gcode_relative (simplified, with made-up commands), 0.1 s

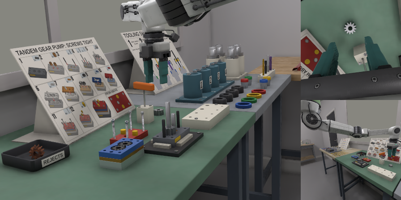R 711 -535 962, 0 1 -100, -80 61 1, 51. Base. Camera 612 724 1169, 9 -97 -21, -99 -8 -6

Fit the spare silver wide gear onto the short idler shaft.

G91 G1 X-0.2 Y0.3 Z-10.1
